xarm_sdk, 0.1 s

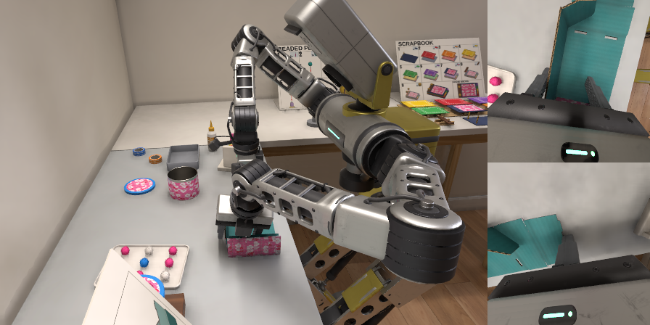R 326 -56 813, -1 -3 -100, -12 -99 3, 0. L 382 147 823, 9 -44 -89, -98 12 -16, 66. Base. Camera 461 789 1321, -13 -89 -44, -99 16 -3
right.set_servo_cartesian([326.5, -56.4, 812.7, 178.5, 0.1, -6.9])
right.set_gripper_position(0)
left.set_servo_cartesian([381.5, 147.4, 823.0, -169.8, -24.9, -101.1])
left.set_gripper_position(514)
base.move(0.0, 0.0, 0.0)

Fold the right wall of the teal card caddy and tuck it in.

right.set_servo_cartesian([327.5, -50.6, 821.7, 179.4, 0.3, -6.8])
left.set_servo_cartesian([381.4, 147.0, 810.3, -168.9, -24.5, -101.5])
left.set_gripper_position(519)
base.move(0.1, 0.2, 0.0)
